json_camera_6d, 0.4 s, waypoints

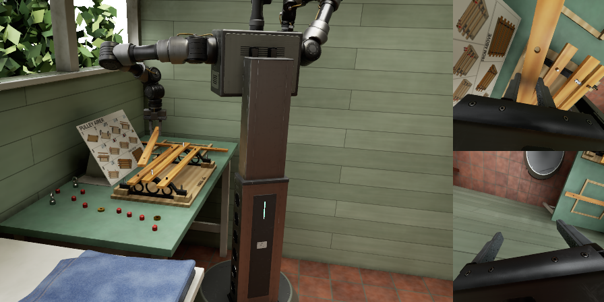R 328 -540 2047, -3 95 30, -96 5 -27, 110. L -359 -91 1869, -4 95 30, 100 2 6, 31. Base. Camera 642, 3 -95 -30
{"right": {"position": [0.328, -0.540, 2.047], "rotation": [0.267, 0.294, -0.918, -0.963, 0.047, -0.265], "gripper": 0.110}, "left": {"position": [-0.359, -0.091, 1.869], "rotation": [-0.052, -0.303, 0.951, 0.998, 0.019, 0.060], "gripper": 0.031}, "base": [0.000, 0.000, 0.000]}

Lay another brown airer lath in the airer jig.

{"right": {"position": [0.329, -0.539, 2.046], "rotation": [0.267, 0.294, -0.918, -0.963, 0.047, -0.265], "gripper": 0.110}, "left": {"position": [-0.353, -0.017, 1.861], "rotation": [0.185, -0.281, 0.942, 0.982, 0.086, -0.168], "gripper": 0.000}, "base": [0.000, 0.000, -0.001]}
